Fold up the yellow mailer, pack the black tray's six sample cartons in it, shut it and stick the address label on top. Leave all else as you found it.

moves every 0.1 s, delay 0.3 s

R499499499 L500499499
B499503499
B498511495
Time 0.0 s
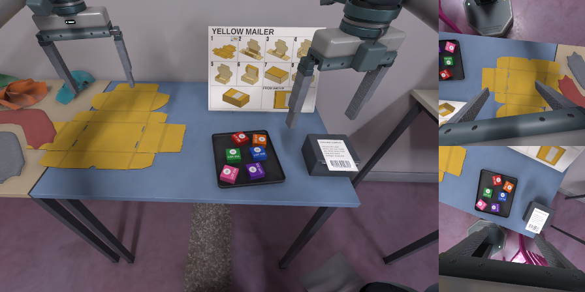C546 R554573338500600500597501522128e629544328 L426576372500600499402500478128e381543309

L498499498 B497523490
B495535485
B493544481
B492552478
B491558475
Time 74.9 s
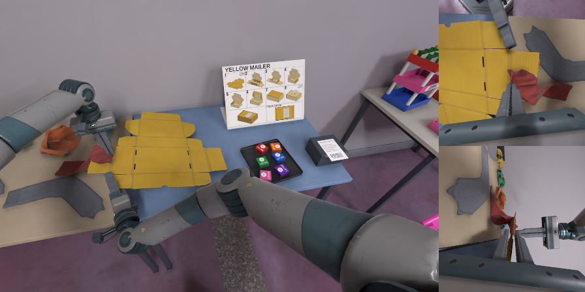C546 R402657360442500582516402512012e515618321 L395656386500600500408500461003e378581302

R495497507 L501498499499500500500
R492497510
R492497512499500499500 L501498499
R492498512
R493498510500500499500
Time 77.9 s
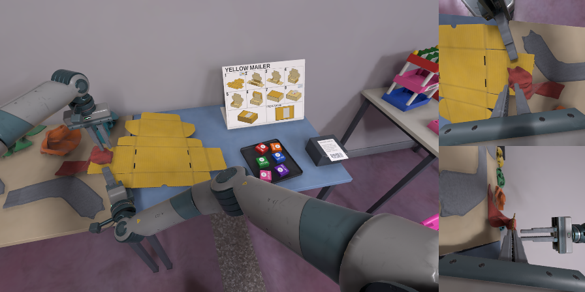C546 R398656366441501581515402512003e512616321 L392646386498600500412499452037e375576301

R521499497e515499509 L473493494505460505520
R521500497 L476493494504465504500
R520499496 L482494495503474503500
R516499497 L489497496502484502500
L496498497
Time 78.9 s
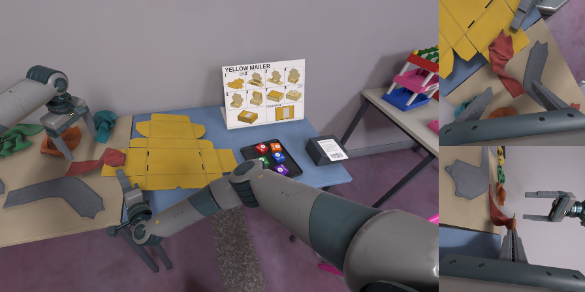C546 R410656364441501581515402512003e523616326 L376642382487599504471500404111e369575296

L502500500501496499500
L504503500503492498500
L507507502506484496500
L509512503509477494500
L512514504511472492500
L513516505511471491500
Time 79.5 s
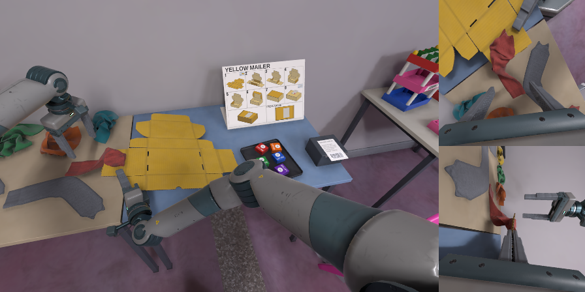C546 R410656364441501581515402512003e523616326 L376643383489599505477502403097e368577295

L510519506509476493500
L506524506506483495500e504515498
L503530506504491497500
L501535507502496499500
L500539506
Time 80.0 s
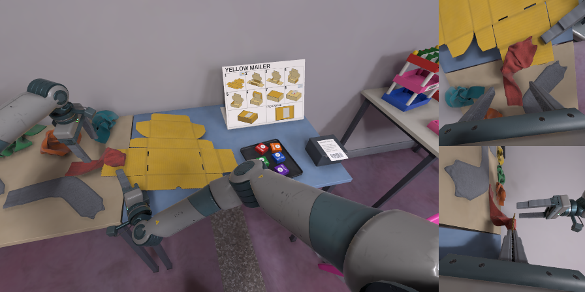C546 R410656364441501581515402512003e523616326 L380651385496599516517517403097e367585291

L500538507
L500535505
R502499499 L500531505
L499526504
L500521503
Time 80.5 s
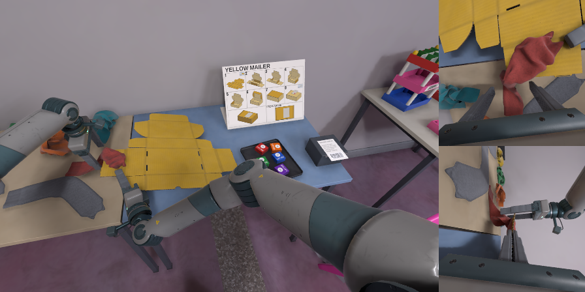C546 R410656364441501581515402512003e523616326 L380668388496598518523518404097e373592292

L501517503
L502514502
L502509501
L501503500501500500474
hold
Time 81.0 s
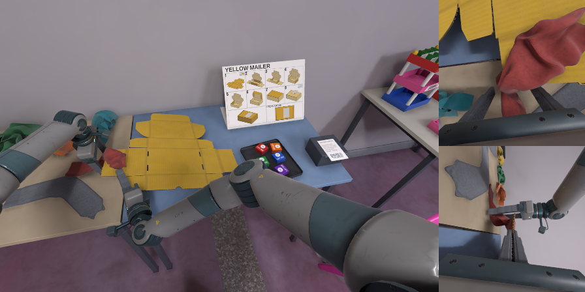C546 R410656364441501581515402512003e523616326 L380679391496598518523518404097e378597294

hold
hold
L501498499500500501475
hold
L502498499
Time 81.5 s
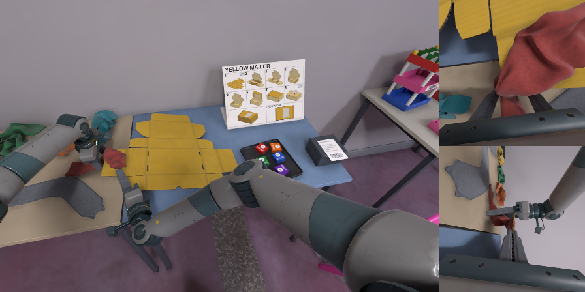C546 R410656364441501581515402512003e523616326 L380681391497598519523519405071e378597294

hold
L501499499500500500475
hold
hold
hold
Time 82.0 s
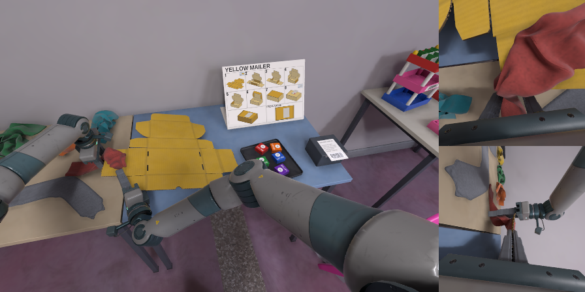C546 R410656364441501581515402512003e523616326 L380681391496598519523519405031e378597294

hold
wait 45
L501498498500500500490
L501498498500500500490
L501498499500500500495
L502498499500500500495
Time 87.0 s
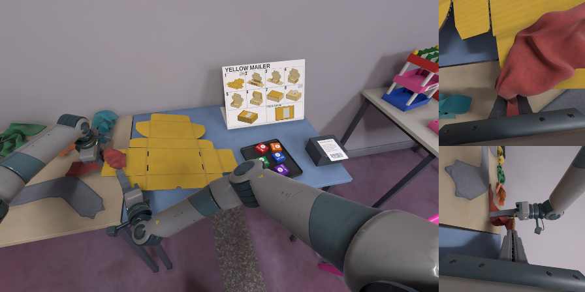C546 R410656364441501581515402512003e523616326 L380681391496598519523519404021e378597295

hold
hold
hold
hold
hold
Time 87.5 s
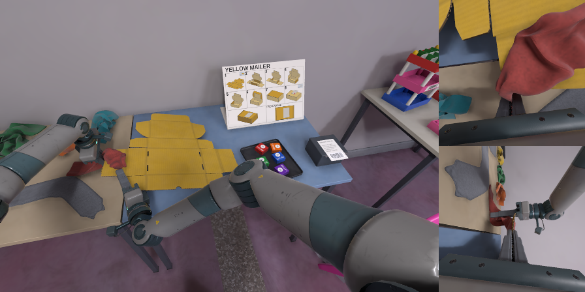C546 R410656364441501581515402512003e523616326 L380681391496598519523519404003e378597294

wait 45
L500497501499504502500
L499495504498508503500
L498492507495516506500
L497490509494522508500e521484525
L497489510493526510500
L496488510492527511500
L496488510492528511500
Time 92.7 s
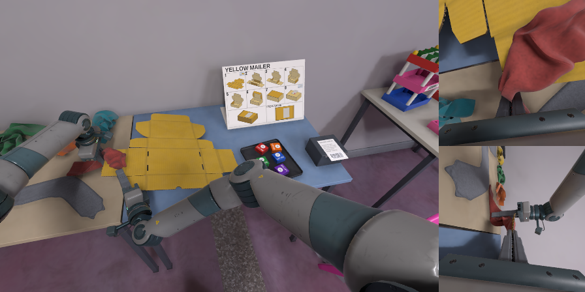C546 R410656364441501581515402512003e523616326 L379679393494599515509516402003e381596297

L497487510493529511500
L500489510497529510500
L504489510500530508500
L507492508502530506500
L509492508503531504500
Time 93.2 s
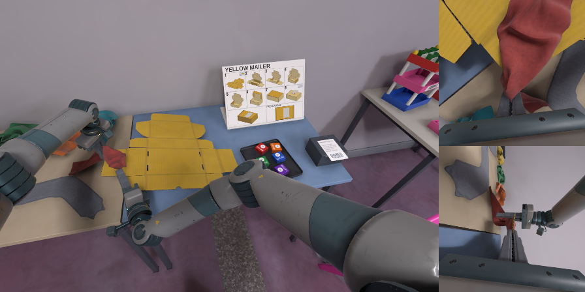C547 R410656364442501581515402512003e523616326 L377675398483598509465503406003e390589307

L510493507503530504500
L510493507503529503500e490498495
L508494505503523503500
L506495504502517502500
L504497502501510501500
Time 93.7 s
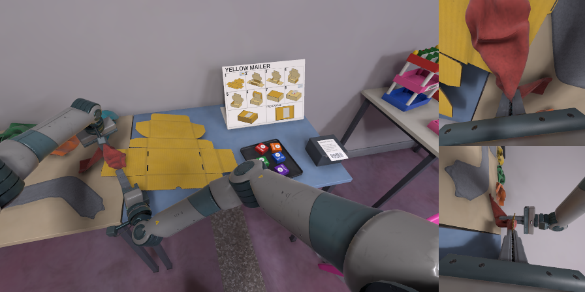C546 R410656364441501581515402512003e523616326 L380672403482596522424501435003e385588304

L502498500
hold
hold
hold
R502499497
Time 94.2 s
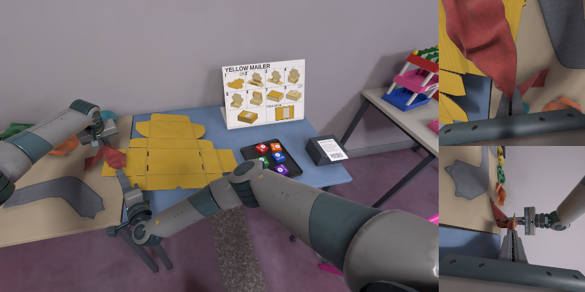C546 R410656364441501581515402512003e523616326 L382671404485595526414500448003e383588303

R503499495
R503499493
R503498493
R503498493
R504499493
R503499492
R503499492
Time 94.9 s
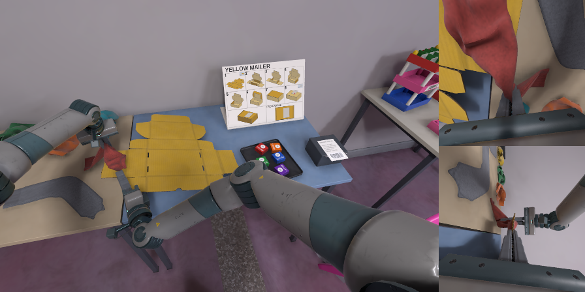C546 R411656362442501581515402512003e524617326 L382671404485595526414500448003e383588303

R503499492
R503499492
R503499492
R503499492
R503499492
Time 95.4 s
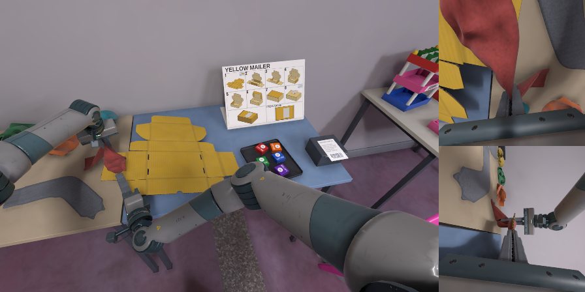C546 R412656359442501581515402512003e525618325 L382671404485595526414500448003e383588303

R503498492e499499501
R504498492
R504498492
R504499492
R503499492
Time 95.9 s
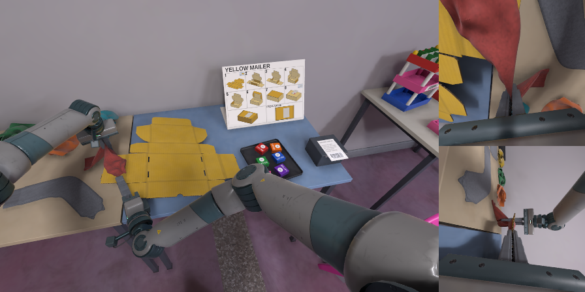C546 R413656357442501581515402512003e525619325 L382671404485595526414500448003e382588303

R503499491
R503499491
R504499491
R504499491
R504499490
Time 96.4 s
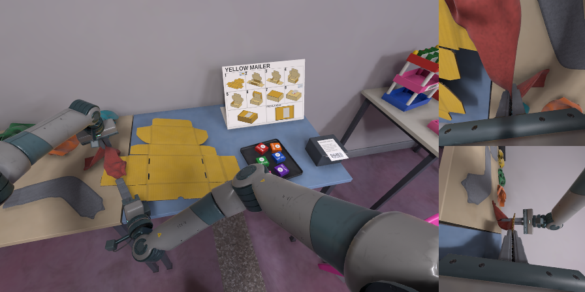C546 R414656354442501581515402512003e525619325 L382671404485595526414500448003e382588303

R503499490
R503499490
R503499490
R503498489
R504498489
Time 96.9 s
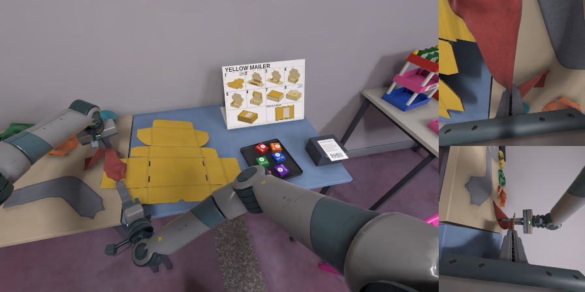C546 R415656351442501582515402512003e526620324 L382671404485595526414500448003e382588303

R504498489e500499501
R504499489
R503498488
R503498488
R504498488
